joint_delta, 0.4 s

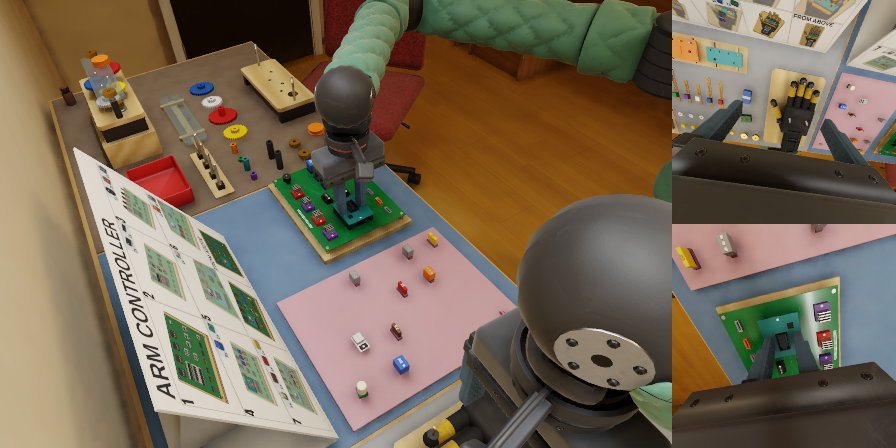R joints 91 63 -83 114 93 -97 -41, 693 -348 49, 0 0 -100, 100 4 0, 27. L joints 104 37 -83 92 -78 105 -122, 806 147 233, 0 0 -100, 0 -100 0, 110. Torso joints 452. Camera 975 213 628, -29 -65 -71, -89 46 -6

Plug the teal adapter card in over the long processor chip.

R504499503501503496502503 L501501500502500500501500
